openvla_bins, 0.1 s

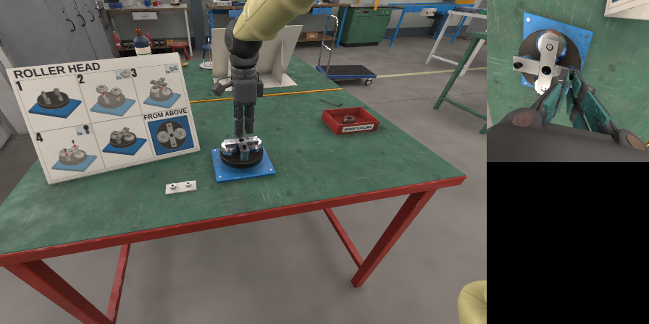R 1 -103 662, 0 77 64, -15 -63 76, 8. Camera 1264, 0 -77 -64

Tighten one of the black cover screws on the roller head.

128 128 128 127 128 128 51
